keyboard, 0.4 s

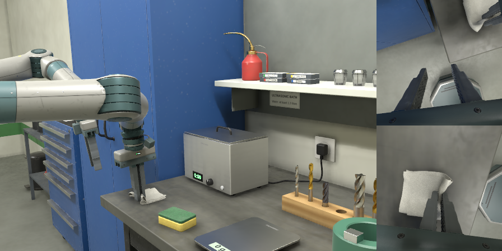R -178 460 1244, 5 100 3, -81 6 -59, 8. L -337 370 1332, 13 99 6, 42 0 -91, 51. Camera 474, -1 18 98, 100 4 0

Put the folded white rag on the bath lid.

R> d1 w1 x2
